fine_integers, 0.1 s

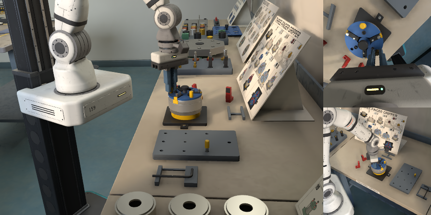R 416 83 104, 1 -1 -100, -39 -92 0, 11. Base. Camera 981 -771 468, -53 75 -39, 83 56 -5
41573,8280,10445,30731,-6228,110,1053,0,0,0

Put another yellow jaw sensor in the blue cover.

41595,8289,10327,30732,-6230,118,2553,3,3,-1
